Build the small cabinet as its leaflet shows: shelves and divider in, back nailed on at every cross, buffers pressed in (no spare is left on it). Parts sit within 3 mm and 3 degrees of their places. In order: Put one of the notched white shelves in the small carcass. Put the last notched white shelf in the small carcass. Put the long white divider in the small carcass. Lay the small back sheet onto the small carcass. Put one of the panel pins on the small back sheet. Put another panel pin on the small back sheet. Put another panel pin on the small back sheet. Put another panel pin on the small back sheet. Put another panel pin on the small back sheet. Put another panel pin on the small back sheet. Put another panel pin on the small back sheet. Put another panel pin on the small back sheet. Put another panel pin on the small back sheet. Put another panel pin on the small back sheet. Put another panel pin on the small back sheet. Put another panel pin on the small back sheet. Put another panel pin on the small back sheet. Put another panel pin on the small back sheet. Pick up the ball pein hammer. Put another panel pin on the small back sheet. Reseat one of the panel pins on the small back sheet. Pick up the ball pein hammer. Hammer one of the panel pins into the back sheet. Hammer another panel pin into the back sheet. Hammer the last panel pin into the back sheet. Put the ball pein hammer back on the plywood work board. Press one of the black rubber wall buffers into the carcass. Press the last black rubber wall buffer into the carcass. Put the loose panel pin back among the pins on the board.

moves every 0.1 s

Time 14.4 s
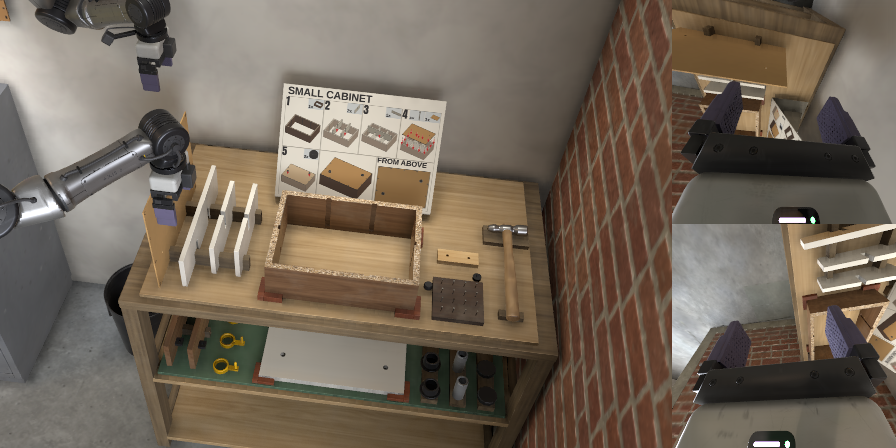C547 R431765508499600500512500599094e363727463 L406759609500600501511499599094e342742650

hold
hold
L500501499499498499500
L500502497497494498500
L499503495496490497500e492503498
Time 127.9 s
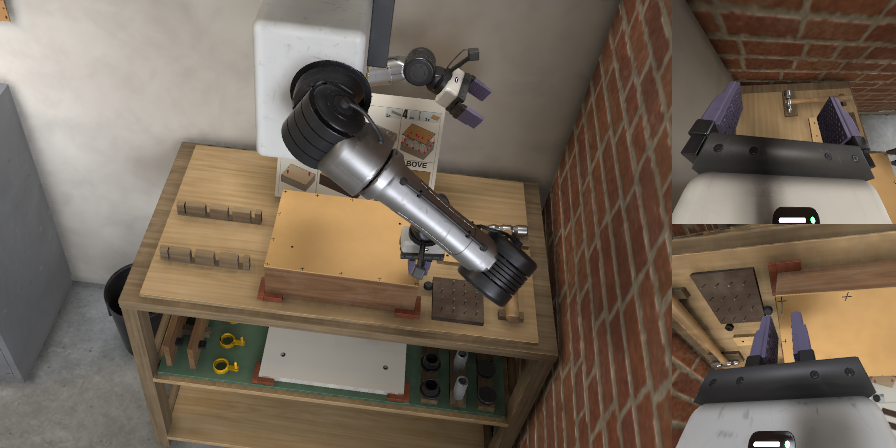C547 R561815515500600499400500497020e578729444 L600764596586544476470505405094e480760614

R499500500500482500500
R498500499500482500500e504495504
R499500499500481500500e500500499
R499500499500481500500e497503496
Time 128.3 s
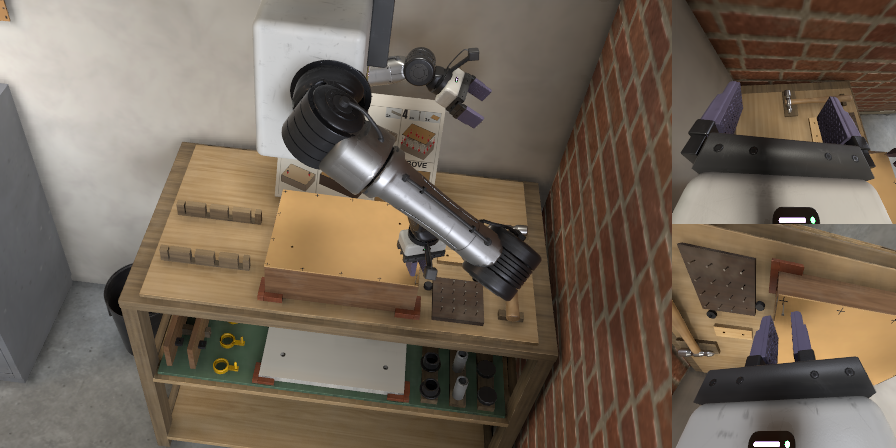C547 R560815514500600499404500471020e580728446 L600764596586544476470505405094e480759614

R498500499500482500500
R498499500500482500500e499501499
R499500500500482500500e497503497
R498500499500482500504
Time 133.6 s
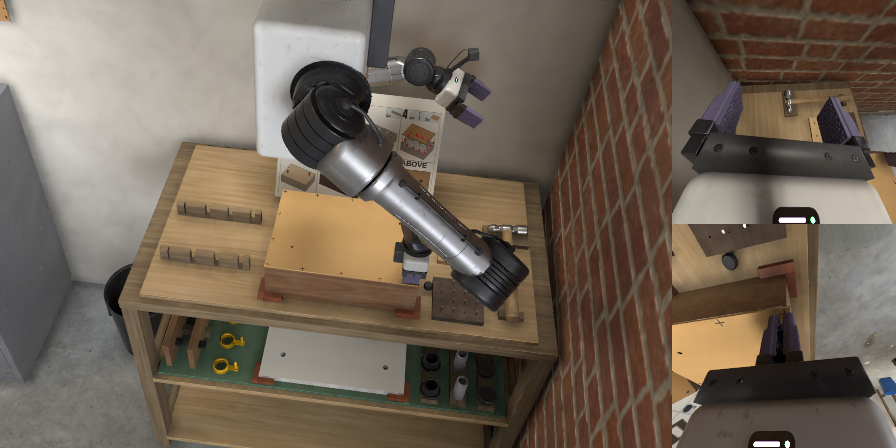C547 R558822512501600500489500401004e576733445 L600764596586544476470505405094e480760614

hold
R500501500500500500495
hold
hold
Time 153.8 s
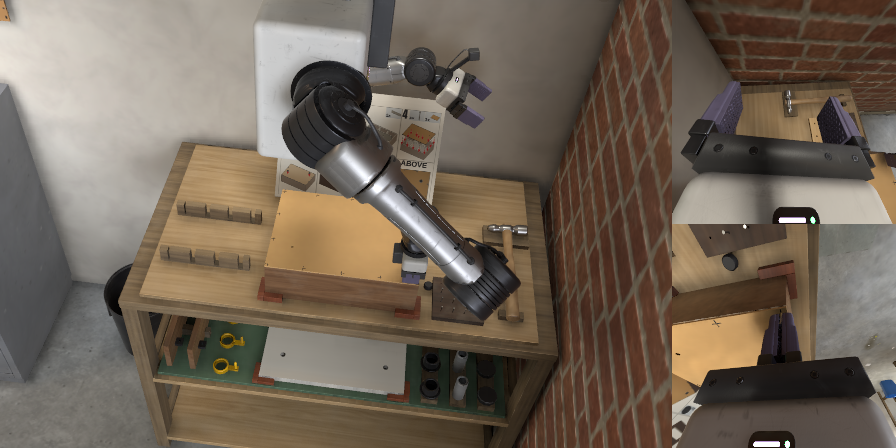C547 R558822512502600500489500401002e572736442 L600764596586544476470506405094e480760614

hold
R495507499
hold
hold
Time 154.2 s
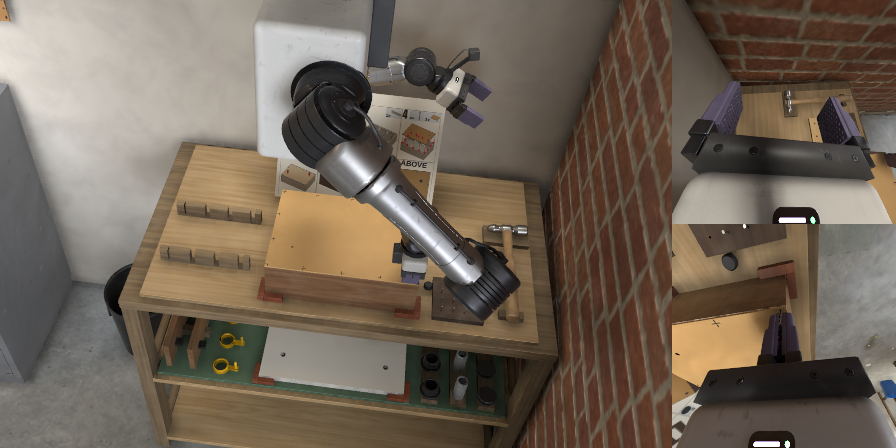C547 R557822512502600500489500401002e572737442 L600764596586544476470506405094e480760614

R495506499
hold
hold
hold
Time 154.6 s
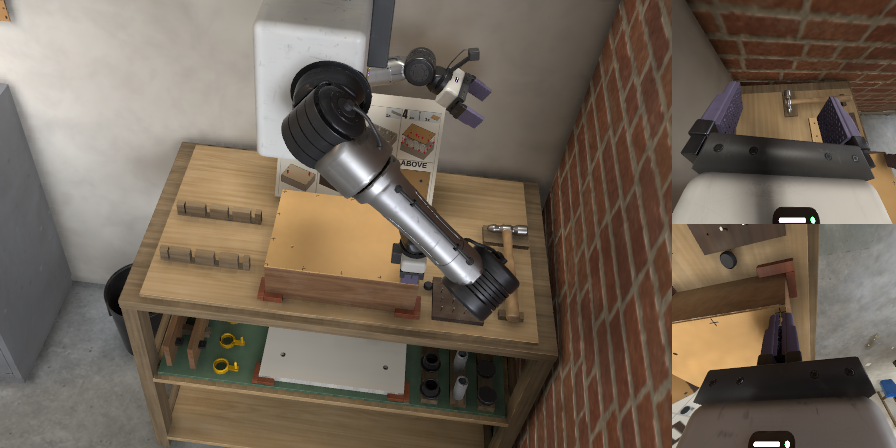C547 R557823512502600500489500401002e572737442 L600764596586544476470506405094e480760614

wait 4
R498504499
hold
R499503500
hold
R499502500
R499501500
R500501500
R500500501
hold
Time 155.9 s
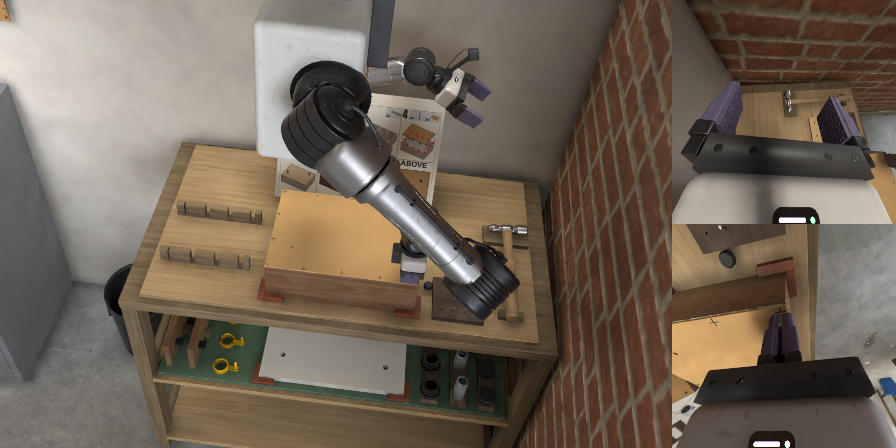C547 R557822512501600500489500401002e572736442 L600764596586544476470505405094e480760614

R500499501
R500499500
hold
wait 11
R500501500
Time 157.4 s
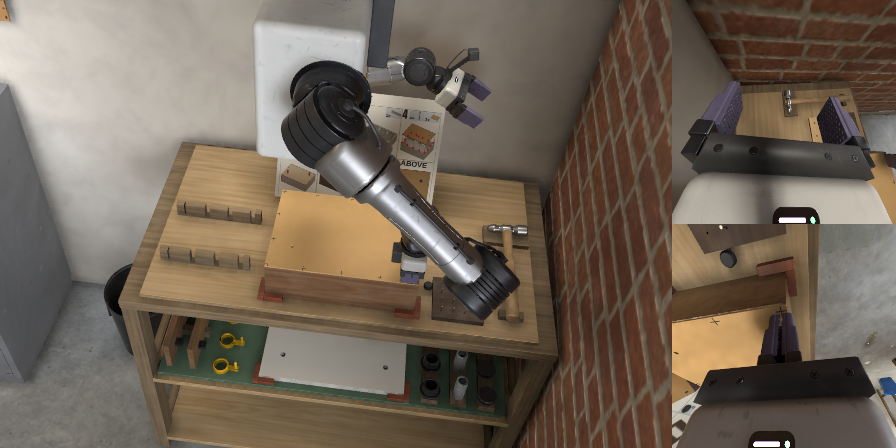C547 R557822512501600500489500401002e572736442 L600764596586544476470505405094e480760614

R500502500
R499502499
R499502499
R499503499
hold
R499504499
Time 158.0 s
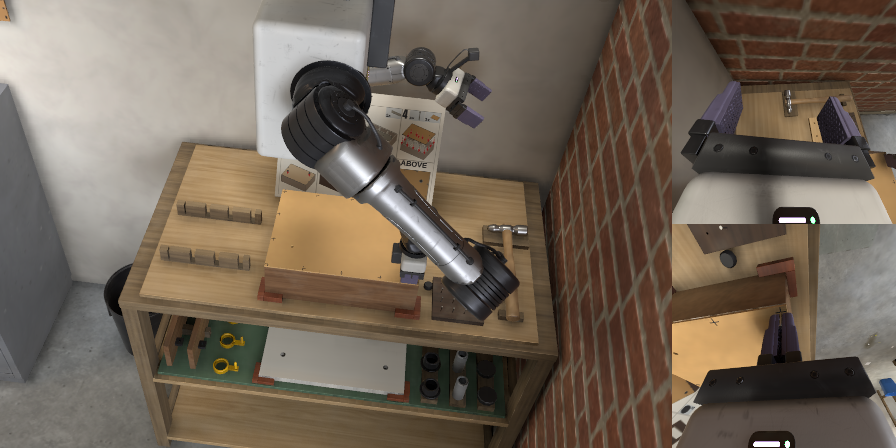C547 R557822512501600500489500401002e572737442 L600764596586544476470506405094e480760614

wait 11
R499505498
hold
R498507498
hold
R498507498
hold
hold
hold
hold
hold
hold
R498507497
R498508497
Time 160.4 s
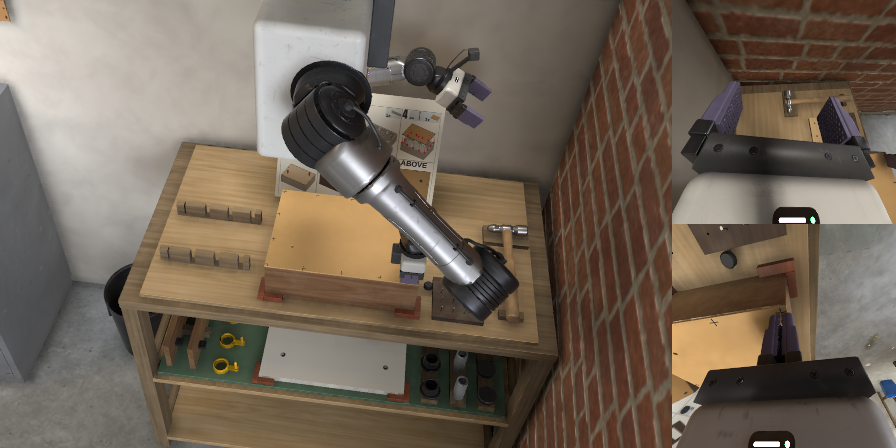C547 R557823512502600500490500401002e572737442 L600764596586544476470506405094e480760614

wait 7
R498508497
hold
hold
R498506498
R499504499
R499502499
R500501500
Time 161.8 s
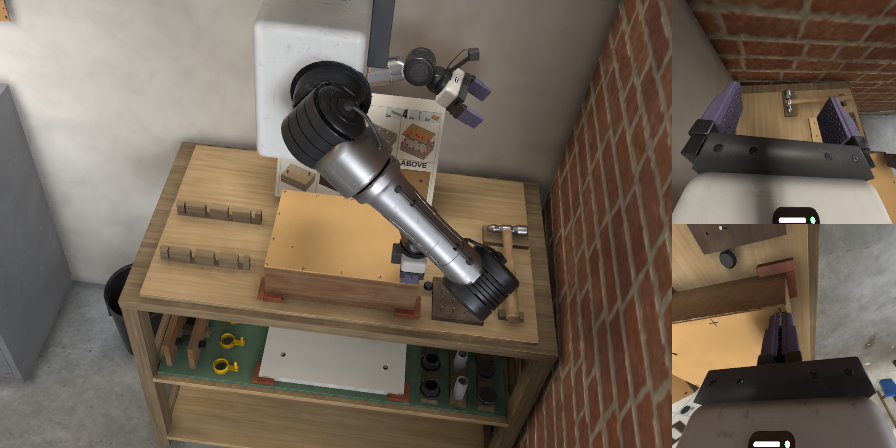C547 R557823512501600500490500401002e572737442 L600764596586544476470506405094e480760614

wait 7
R500501500500500500514
R500501500500500500506
hold
hold
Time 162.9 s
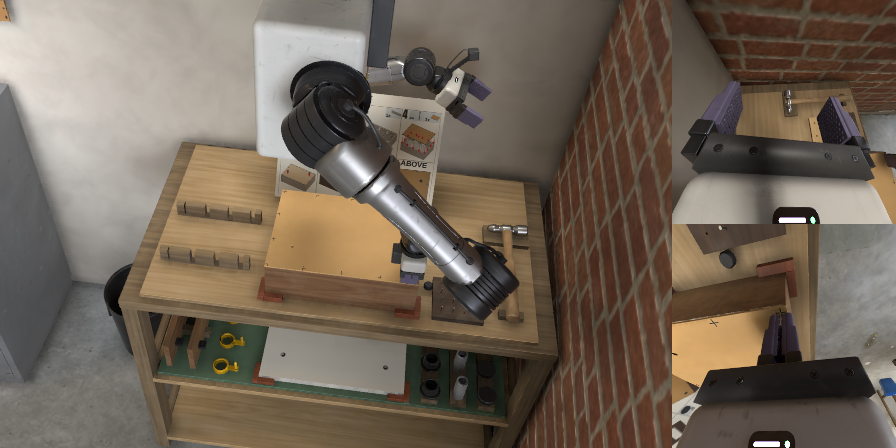C547 R557823512501600500489500401005e572737442 L600764596586544476470505405094e480760614

hold
hold
R500500500500500500506
hold
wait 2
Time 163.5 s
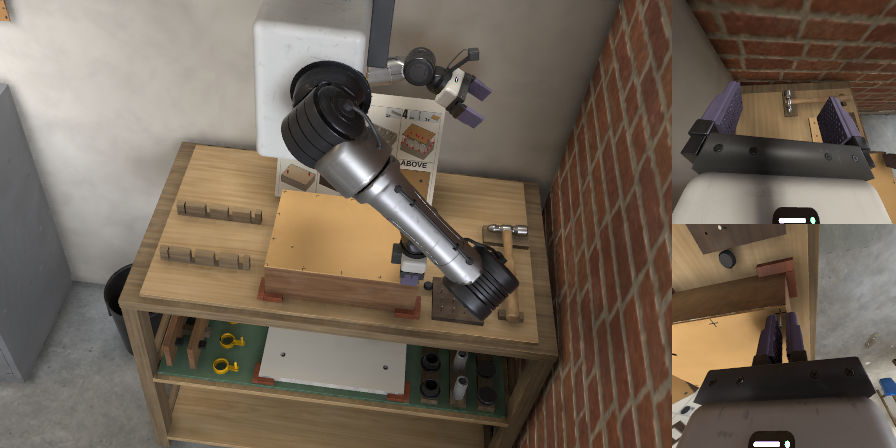C547 R557823512501600500489500401012e572737442 L600764596586544476470505405094e480760614

hold
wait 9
R500493500500500500504
R500485500500500500503
R502477500
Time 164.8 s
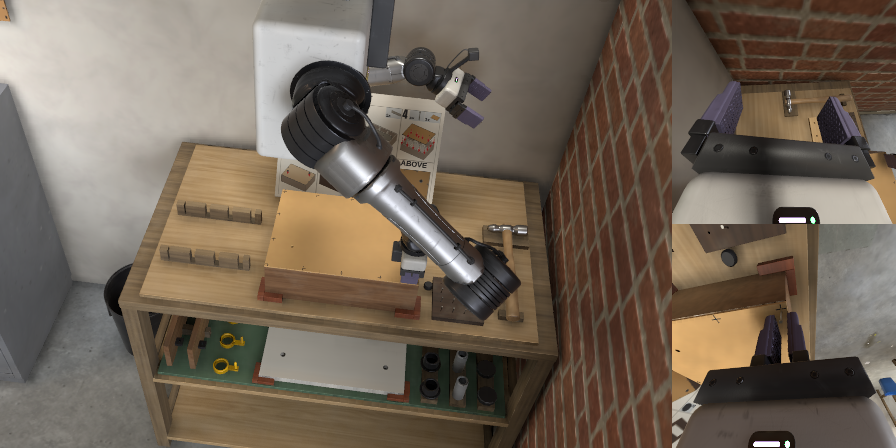C547 R557820512501600500489500401012e573735442 L600764596586544476470505405094e480760614

R504474500500500500504
R512476502
R520481504
R527489507
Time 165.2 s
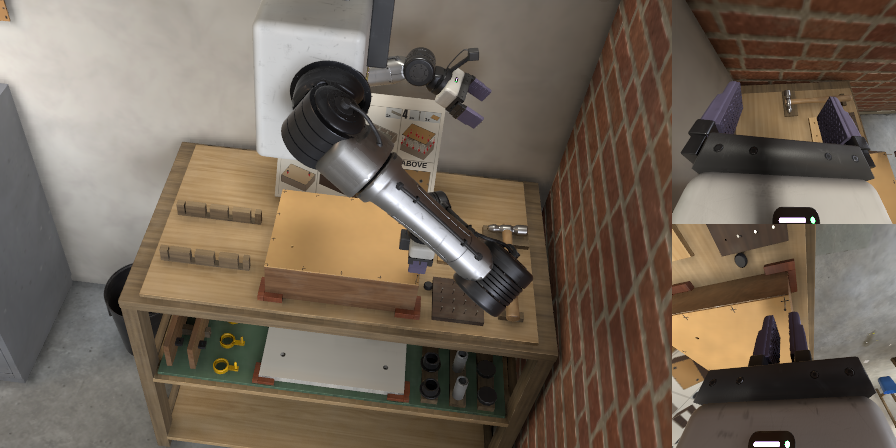C547 R561811512501600500489500401015e577730440 L600764596586544476470505405094e480760614

R529496510500500500504
R529499511
R528499511
R523499509
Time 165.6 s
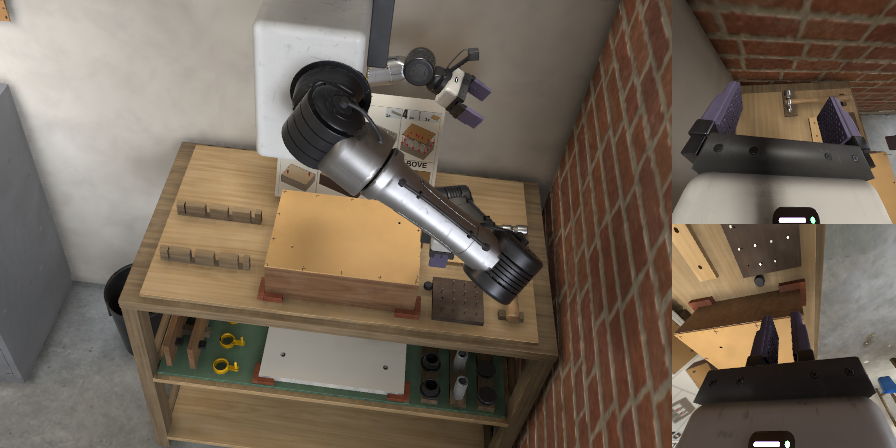C547 R573809516501600500489500401019e580726444 L600764596586544476470506405094e480760614

R516500506
R508500503
R503500501500500500504
hold
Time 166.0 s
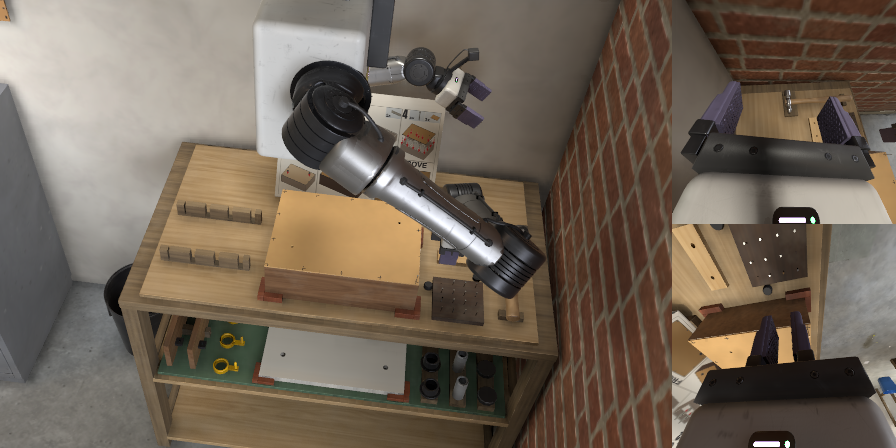C547 R577809518501600500489500401019e581726446 L600764596586544476470505405094e480760614

hold
hold
R500500500500500500497
hold
hold
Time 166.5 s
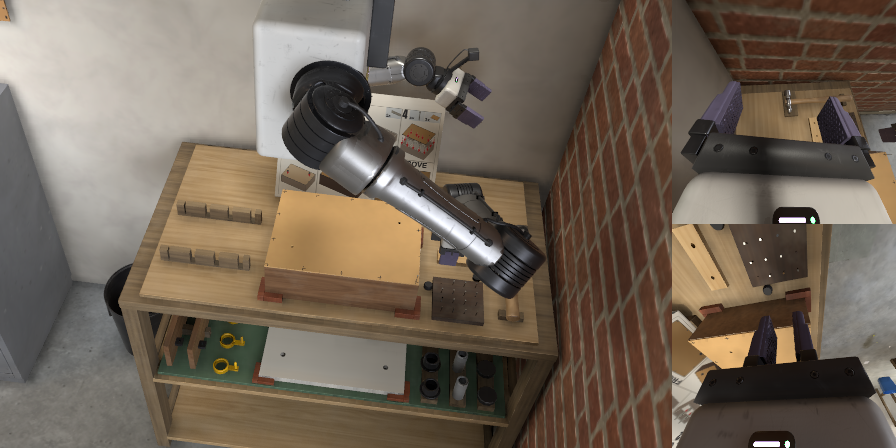C547 R577809518501600500489500401023e581726446 L600764596586544476470505405094e480760614

L499500500
L495500501499499499500
L488500502499498496500
L479500504498496494500e470486494
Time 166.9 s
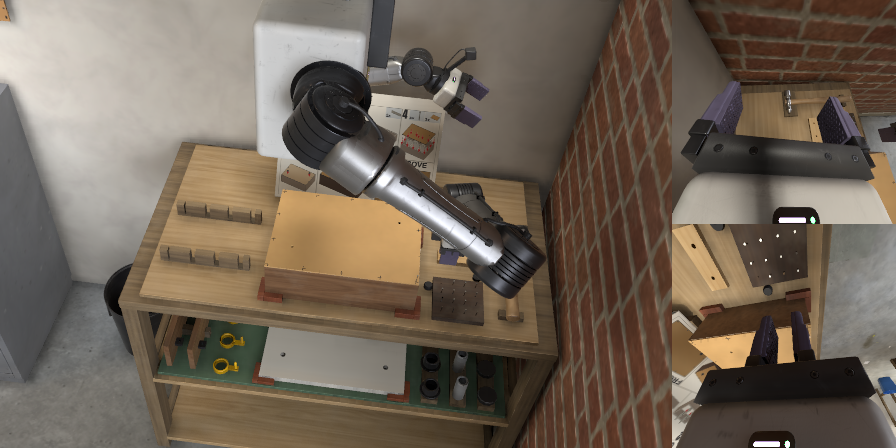C547 R578809518501600500489500401020e581726446 L598763597588542476472505404094e477759613

L471498507498494492500
R499500500 L466495510498493491500e455474491
L464492512499492490500
L466490513500492491500
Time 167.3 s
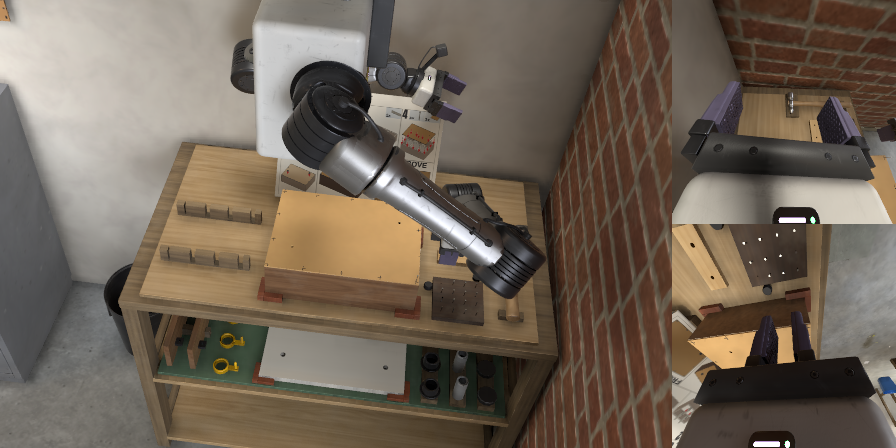C547 R577809518501600500489500401020e581726446 L587762600593532482480505402094e460749610

L470489511501492492500
L478491509501494494500
L487495505500497496500
L495498503500499498500
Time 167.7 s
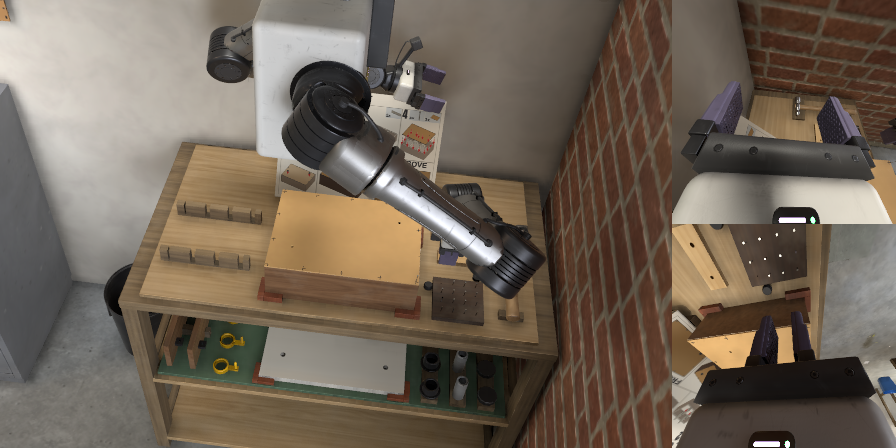C547 R577809518501600500489500401020e581726446 L576758604597523492490508401094e449740607

hold
hold
hold
R501500500
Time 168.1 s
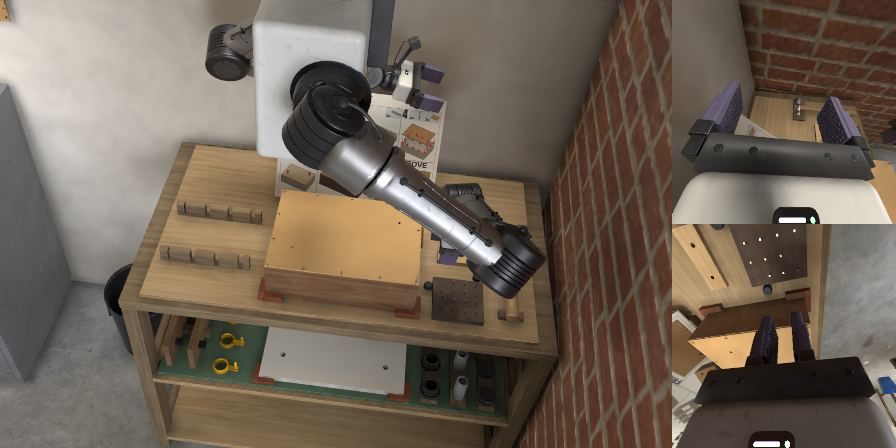C547 R577809518501600500489500401020e581726446 L575758605597522492490508401094e449739607

R502500500 B498500500
R505500499 B496500500
R507500499 B493500500
R509500499 B490500500
